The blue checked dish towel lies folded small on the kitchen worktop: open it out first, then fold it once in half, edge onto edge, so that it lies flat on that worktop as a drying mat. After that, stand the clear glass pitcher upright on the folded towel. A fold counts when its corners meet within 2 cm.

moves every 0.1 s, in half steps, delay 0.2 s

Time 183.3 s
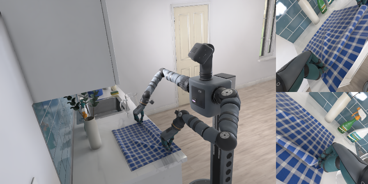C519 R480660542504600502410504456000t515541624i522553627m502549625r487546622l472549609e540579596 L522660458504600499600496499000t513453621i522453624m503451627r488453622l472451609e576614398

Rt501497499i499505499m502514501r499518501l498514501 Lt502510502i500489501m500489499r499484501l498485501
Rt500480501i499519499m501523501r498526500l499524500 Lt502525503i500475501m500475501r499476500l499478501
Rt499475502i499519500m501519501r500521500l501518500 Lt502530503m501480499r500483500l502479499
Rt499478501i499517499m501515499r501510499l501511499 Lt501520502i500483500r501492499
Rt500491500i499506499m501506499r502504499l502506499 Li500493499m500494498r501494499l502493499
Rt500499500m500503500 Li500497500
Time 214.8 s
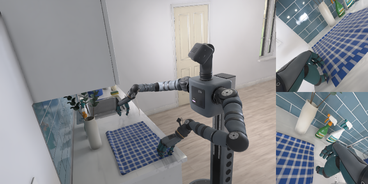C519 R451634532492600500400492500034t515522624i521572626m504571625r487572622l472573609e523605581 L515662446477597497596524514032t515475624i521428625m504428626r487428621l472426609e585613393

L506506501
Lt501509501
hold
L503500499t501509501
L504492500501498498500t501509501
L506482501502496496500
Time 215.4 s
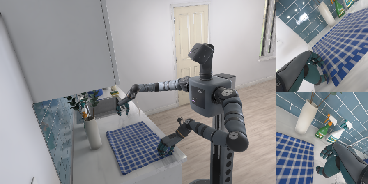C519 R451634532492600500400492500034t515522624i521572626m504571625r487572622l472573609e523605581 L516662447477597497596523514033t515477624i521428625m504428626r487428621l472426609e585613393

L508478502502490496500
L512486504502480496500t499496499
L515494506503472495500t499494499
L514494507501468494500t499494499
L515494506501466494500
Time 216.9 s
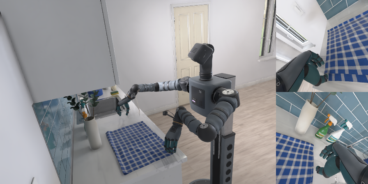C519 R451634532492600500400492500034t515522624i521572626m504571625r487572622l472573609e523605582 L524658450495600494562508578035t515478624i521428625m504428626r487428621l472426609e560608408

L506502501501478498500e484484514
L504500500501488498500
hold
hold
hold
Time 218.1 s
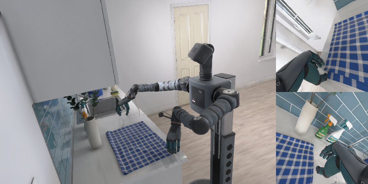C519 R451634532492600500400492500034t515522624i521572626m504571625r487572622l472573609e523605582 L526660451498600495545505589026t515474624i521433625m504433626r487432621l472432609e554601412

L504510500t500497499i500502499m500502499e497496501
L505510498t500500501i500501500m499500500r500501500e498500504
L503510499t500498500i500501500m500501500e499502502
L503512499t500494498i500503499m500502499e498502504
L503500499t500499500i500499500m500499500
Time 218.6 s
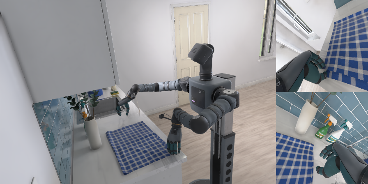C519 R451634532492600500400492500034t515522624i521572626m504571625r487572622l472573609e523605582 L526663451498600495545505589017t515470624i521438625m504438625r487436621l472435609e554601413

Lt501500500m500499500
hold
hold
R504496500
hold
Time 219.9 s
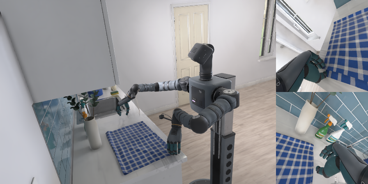C519 R451634532492600500400492500034t515522624i521572626m504571625r487572622l472573609e523605581 L526663451498600495545505589016t515469625i521437625m504437625r487436621l472435609e554601413

L504504497t501495500i500504500m500505500r500504500l500505500
L506504497500498500500
L507504495t500495500i500505500m500505500r500504500l500505500
L510504494t500495500i500505500m500505500r500505500l500505500
L510504494t500495500i500505500m500505500l500505500
L510504494t500495500i500505500m500505500r500505500l500505500
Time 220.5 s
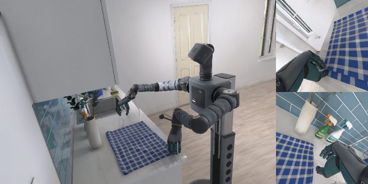C519 R451634532492600500400492500034t515522624i521572626m504571625r487572622l472573609e523605581 L527663451498600496545504589008t515464625i521441625m504442625r487440621l472440609e554601413

L510504494t499495500i500506500m500505500r500505500l501505500
L511504497t499494500i500506500m500505500r500505500l501505500
L511504497t499494499i500508498m500505500r500505500l500505500
Li500504498m500501499r500506500l500504500
L506506497t501483493i499511496m500505497
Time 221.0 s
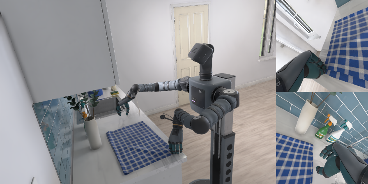C519 R451634532492600500400492500034t515522624i521572626m504571625r487572622l472573609e523605581 L528663450498600496545505589000t516458625i521447626m504449626r487448622l472447609e555601412

Lt503470485i498517492m501508495
Lt505462479i497522490m501510495
hold
Lt506466481
L503500499
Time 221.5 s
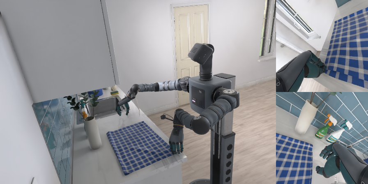C519 R451634532492600500400492500034t515522624i521572626m504571625r487572622l472573609e523605581 L529664450498600496545505589000t514454624i521449626m505451625r487453622l472451609e555601412

L503494499
L503486499e496482503
L503486499499500502500e495482504
L504492500e497488501
Le500498500
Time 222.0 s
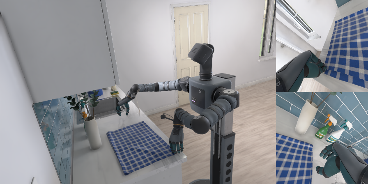C519 R451634532492600500400492500034t515522624i521572626m504571625r487572622l472573609e523605581 L529662450498600496545505589000t514453624i522450626m505451625r487453622l472451609e555599412

hold
hold
hold
Lt501504501i499500500m499499500r500496500l500496500
L503500499t500505500i500499500m498498500
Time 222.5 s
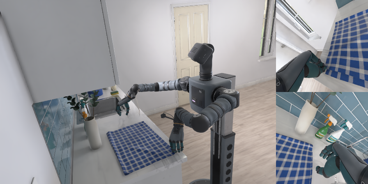C519 R451634532492600500400492500034t515522624i521572626m504571625r487572622l472573609e523605582 L529661450498600495545505589000t514453624i522450626m505451625r487453622l472451609e554598412

Li500499500m498498501
Lt500499498i500502499m499499500
Lt500497498
Lr500499500
Lt501501500i500498500m500497500r500496500l500496500
Lt501510501i501489501m500490501r500489500l499490501
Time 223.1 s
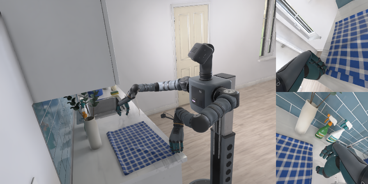C519 R451634532492600500400492500034t515522624i521572626m504571625r487572622l472573609e523605582 L529661450498600495545505589000t514457623i522448626m503449625r487450622l472447609e554598412

Lt501516501i500490500m500489501r501490500l500487500
Li499486501m501487500r500488500l500491500
Li499492499l501493499
hold
Li499500499m500499500
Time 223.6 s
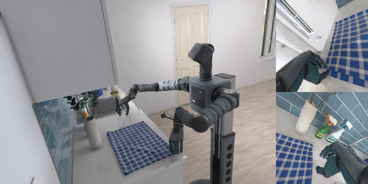C519 R451634532492600500400492500034t515522624i521572626m504571625r487572622l472573609e523605582 L529661450498600495545505589021t514471624i522435626m503436626r488436621l472435609e554598412

hold
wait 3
L503498499
L503492499
L503484499500502500500e498478499
L504480497500506500500e500466496
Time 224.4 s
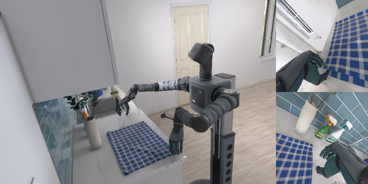C519 R451634532492600500400492500034t515522624i521572626m504571625r487572622l472573609e523605582 L529661450498600495545505589024t515473624i521434625m504434625r487433621l473432609e554598412

L505482496500510500500e504470493
L505488496500508500500e505480496
hold
hold
hold
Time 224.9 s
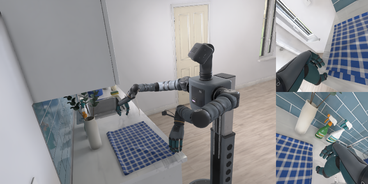C519 R451634532492600500400492500034t515522624i521572626m504571625r487572622l472573609e523605582 L529657449497600495550505587024t515473624i521434625m504434625r487433621l473432609e555592411

hold
L499508497498506495500t500498501i500502500m500503500r500503500l500502500
L494516495497512492500t500496501i500504500m500504500r500504500l500504500e498486504
L491516495497514492500t500498500i500501500m500501500e496482507
L493512496497512492500t501493498i500504499m500503499e496488507
L496508498t500498500i500501500m500501500e498496504
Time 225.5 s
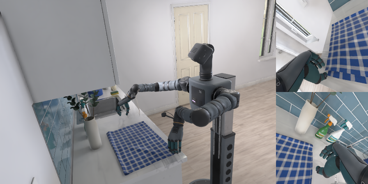C519 R451634532492600500400492500034t515522624i521572626m504571625r487572622l472573609e523605582 L528659448501600494555505583019t515471625i521436625m504436626r487436621l473434609e555591411

L501502498500504500500e501496498
hold
Lt500501500
hold
hold
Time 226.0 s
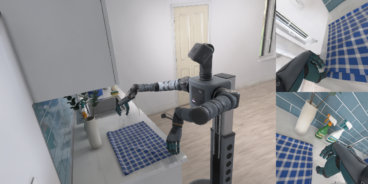C519 R451634532492600500400492500034t515522624i521572626m504571625r487572622l472573609e523605581 L527661448504600493559504581016t515468625i521438625m504437625r487437621l473435609e554589412

L503502499
L503508499
L503510499
L503510499
L503510499
L503512499
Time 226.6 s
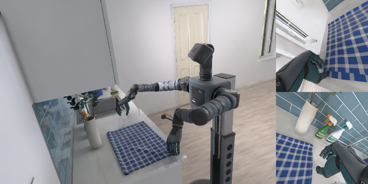C519 R451634532492600500400492500034t515522624i521572626m504571625r487572622l472573609e523605582 L527662448504600493559504581016t515469624i521438625m504437625r487437621l473435609e554590412

L503510499
L503500499
hold
hold
Li501500500
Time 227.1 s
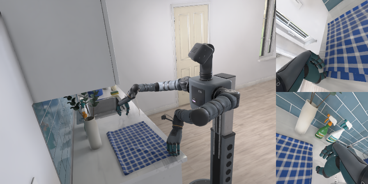C519 R451634532492600500400492500034t515522624i521572626m504571625r487572622l472573609e523605581 L527663448503600493559504581016t515469624i521438625m504437625r487437621l473435609e554591412

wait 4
L503502499i500499501
L503504499
hold
hold
Li500498500
hold
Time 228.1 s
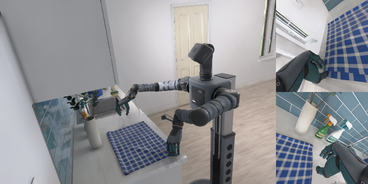C519 R451634532492600500400492500034t515522624i521572626m504571625r487572622l472573609e523605581 L527663448503600493559504581016t515469624i521438626m504437625r487437621l473435609e554591412

Li499498500
Lt501500501
L505504498501498498500t500496500i500504500m500505500r500504500l500504500
L506504497r500505500
L509504496t500495500i500505500m500506500r500505500l500504500
L511506497t500495500i500505500m500506500r500505500l500504500
L513504498t500496500i500505500m500506500r500505500l500504500
L513506498t500495500i500505500m500506500r500505500l500504500
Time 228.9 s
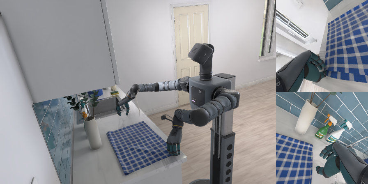C519 R451634532492600500400492500034t515522624i521572626m504571625r487572622l472573609e523605581 L527663448504600493558503581008t515465624i521441625m504442626r487442622l472439609e554591412

L513506498t500495500i500506500m500506500r500505500l500504500
L514506499t500494500i500503500m500506500r500505500l500504500
L513506498t501493499i500501499r500505500l500504500
L511506497t501493499i500500499l500505500
Lt501488496i499510497m501504498
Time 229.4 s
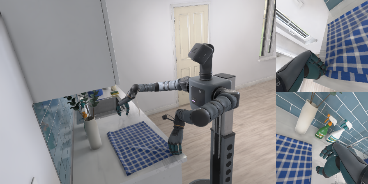C519 R451634532492600500400492500034t515522624i521572626m504571625r487572622l472573609e523605581 L529663448503600493558504581000t514460625i521446627m504451626r487449622l472446609e554591412

L508506497t503474489i498518493m501507496
Lt505463479i497525488m501510493
Lt505462479
hold
hold
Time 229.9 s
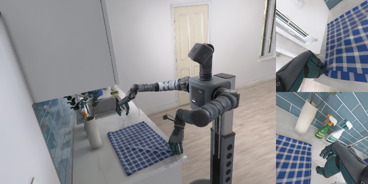C519 R451634532492600500400492500034t515522624i521572626m504571625r487572622l472573609e523605581 L530663448504600493558503581000t514458625i520447626m504454625r487453622l472450609e555591411

Lt504468481
hold
L503500499500500500500i496522489
L503494499
L503486499
L503486499
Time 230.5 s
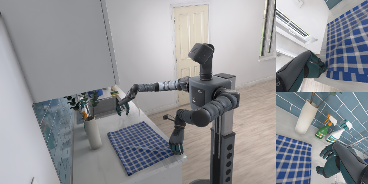C519 R451634532492600500400492500034t515522624i521572626m504571625r487572622l472573609e523605581 L530663448504600493558503581000t516454624i522449626m507453625r487453622l472450609e555591411

Ll500501500
hold
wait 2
Lt500494498i498506498m497499499r500496500l501496500
hold
Lt500495498r500497500
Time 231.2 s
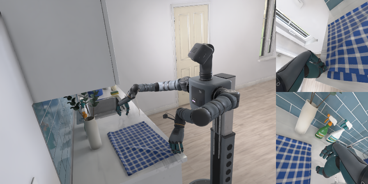C519 R451634532492600500400492500034t515522624i521572626m504571625r487572622l472573609e523605582 L530661448504600493558503581000t516454623i523449626m507453625r487453622l472451609e555590411

Lt500496498i499506498
Lt501497498i500505498m499500500
Lt500499499i500503499m499499500
Lt500501500i500501500
Li500499500m500498501
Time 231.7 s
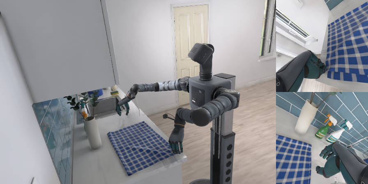C519 R451634532492600500400492500034t515522624i521572626m504571625r487572622l472573609e523605582 L530661448504600493558503581000t514456624i522449626m504451625r487449622l473447609e555590411

Lt500500499i500500499m500499501
Lt500498499i500502499
L504498500
L504490500500504500500m501501499
L506480501500508500500
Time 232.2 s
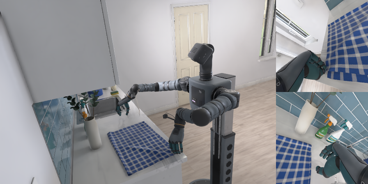C519 R451634532492600500400492500034t515522624i521572626m504571625r487572622l472573609e523605582 L530661448504600493558503581000t514456623i522448626m503450626r487449622l473447609e555590411

L507478504500510500500
L508482506500510500500i499502499m500501500
L508492511500508500500
L509500514500506500500
L510508515500504500500
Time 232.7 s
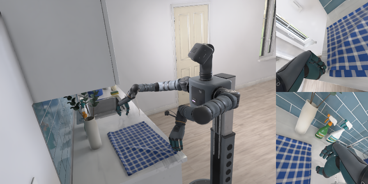C519 R451634532492600500400492500034t515522624i521572626m504571625r487572622l472573609e523605582 L531657449504600493564503577000t514456623i522448626m504450625r487449622l473447609e556587410

L511514513
L511518510502502501500
L511518506
L508510502
hold
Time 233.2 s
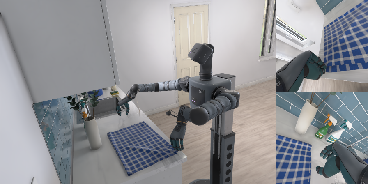C519 R451634532492600500400492500034t515522624i521572626m504571625r487572622l472573609e523605582 L533660453503600493567503575000t514456623i522448626m504450625r487449622l473447609e554590413

hold
L497492492499494506500t500499500i500501500m500500499r500499500l499499500
L493484483498490512500t500505500i500496501m500496500r500495500l499495501
L491488482498490512500t500511501i500490501m500492501r500492500l500494500
L490496484499490511500t500514501i500491500m500492501r501492499l501492500
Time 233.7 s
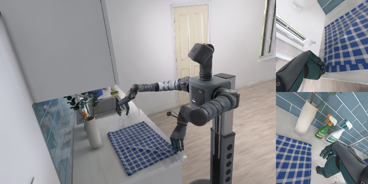C519 R451634532492600500400492500034t515522624i521572626m504571625r487572622l472573609e523605581 L533660452500600493564505576000t514456623i522447626m504449625r487449622l472447609e553591413

L494500490i500492500m500491500r500492500l500492500
L500500496t500505500i499496499l500493500e500492500
L503500499499500502500t501501500
hold
Lt501499500i500501500
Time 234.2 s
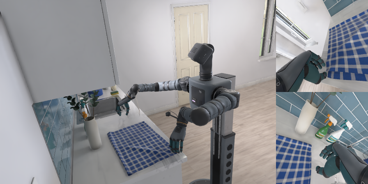C519 R451634532492600500400492500034t515522624i521572626m504571625r487572622l472573609e523605581 L531659449495600492560510580018t514470624i522437626m504438625r487437621l472436609e554590412

Li500501500
L503504499
L503508499
L501510498
L501512498
L502512501
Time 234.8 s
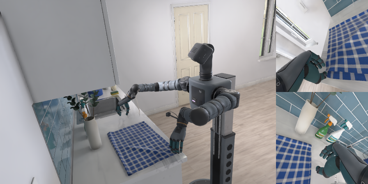C519 R451634532492600500400492500034t515522624i521572626m504571625r487572622l472573609e523605582 L530660449494599491560510580017t515469624i521437626m504437625r487437621l473435609e554590412

L502510501
L503510499
L504512497
L503512499
L503500499
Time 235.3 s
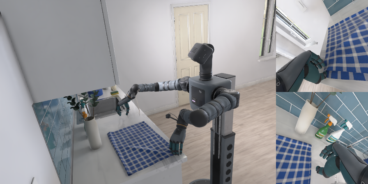C519 R451634532492600500400492500034t515522624i521572626m504571625r487572622l472573609e523605582 L530663449494599491560510580017t515469624i521437625m504437625r487437621l473435609e553592413

L502498496t501501501
hold
hold
L504500500
hold
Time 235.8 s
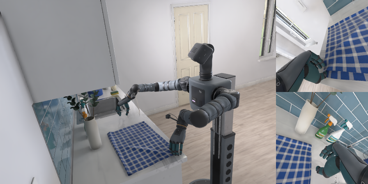C519 R451634532492600500400492500034t515522624i521572626m504571625r487572622l472573609e523605581 L530663449494599492560510580017t515469624i521437625m504437625r487437621l473435609e554592413

Lt500501500
L503502499
L503506499
hold
L504506497t500502501
L502506496
hold
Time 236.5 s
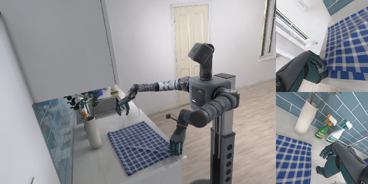C519 R451634532492600500400492500034t515522624i521572626m504571625r487572622l472573609e523605581 L530663449494599492560510580016t515468624i521437625m504437625r487437621l473435609e553593413

Lt500503501
Lt501503501
Lt501498500i500504500m500504500r500503500l500503500
L504506497497498501500t500495500i500505500m500505500r500505500l500505500
L502506496494498503500i500506500m500505500
L500504496492500507500t500496500i500506500m500506500r500505500l500505500
L501504494490500506500t500496500i500506500m500506500r500505500l500505500
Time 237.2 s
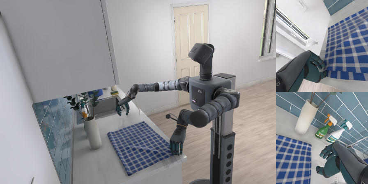C519 R451634532492600500400492500034t515522624i521572626m504571625r487572622l472573609e523605581 L530663449494599491559511580009t515465624i521441626m504441626r487440622l472438609e553593413

L501504494490500506500t501496501i500506500m500506500r500505500l500505500
L501504494489500508500t500497500i500507499m500506499r500505500l500505500
L499504493489500508500t500496500i500507498m500506500r500505500l500505500
L499506493492500507500t500493500r500505500l500505500
L500504496493500505500t500494500i499503499r500505500l500505500
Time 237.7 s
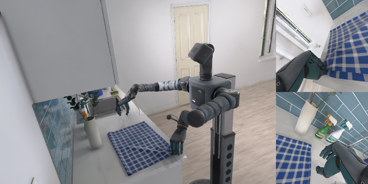C519 R451634532492600500400492500034t515522624i521572626m504571625r487572622l472573609e523605581 L529663448487598482558522578000t515461625i522448626m504450625r487448622l472445609e551594416

Lt502484494i498511496m501504498
Lt504469486i497517492m501509495
Lt506461479i497523489m502512493
L504502497499500502500
Lt507467482i496520490
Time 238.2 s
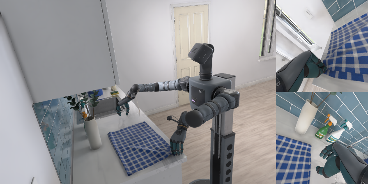C519 R451634532492600500400492500034t515522624i521572626m504571625r487572622l472573609e523605581 L528663447484596478558527577000t513455624i522452625m503452626r487453622l472451609e550595418

hold
hold
L503490499
L503480499t507469482
L503484499
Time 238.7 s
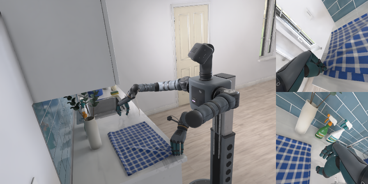C519 R451634532492600500400492500034t515522624i521572626m504571625r487572622l472573609e523605581 L529663447484596478558527577000t512450623i522453625m502452626r487453622l472451609e550596418

hold
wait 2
Lt503507502i500497501m502498500r500496500l501496500
hold
Lm502498499
Lt501505500i500499500l500499500
